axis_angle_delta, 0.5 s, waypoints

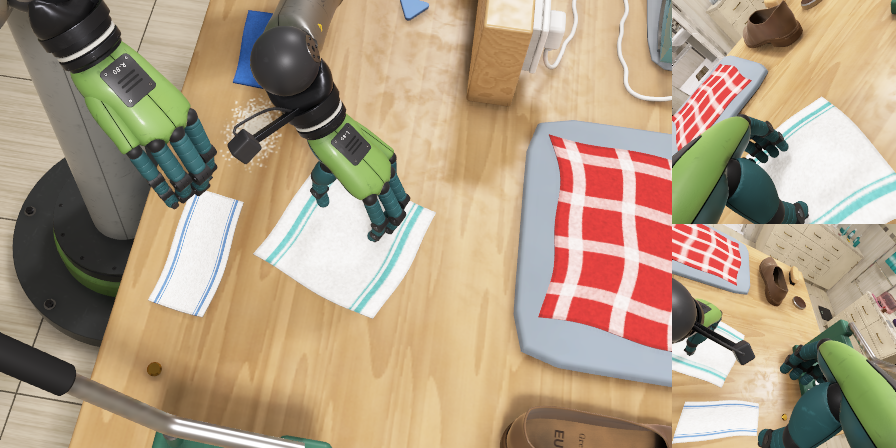R 564 24 1106, -1 2 -100, 92 40 0, 68, tips 15 5 124, 21 88 126, 4 88 125, -12 88 122, -28 94 107. L 607 209 909, 1 -3 -100, -87 -50 0, 62, tips 15 -9 125, 21 -85 125, 4 -86 125, -12 -85 122, -26 -82 111. Camera 1084 -68 1865, -43 23 -87, 45 89 2

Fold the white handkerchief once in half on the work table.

right position: 6.4 6.6 -5.6; rotation: 0.43 0.15 0.89 9.9; gripper: 4.2; thumb: 0.1 1.4 -0.1; index: 0.0 -0.8 -0.1; middle: 0.0 -0.7 0.0; ring: 0.0 -0.5 0.0; little: 0.0 -0.9 0.3
left position: -1.4 2.4 0.5; rotation: -0.78 -0.52 -0.36 4.7; gripper: 5.7; thumb: 0.0 -0.2 0.0; index: 0.0 0.2 0.0; middle: 0.0 0.2 0.0; ring: 0.0 0.1 0.0; little: -0.1 -0.3 -0.2
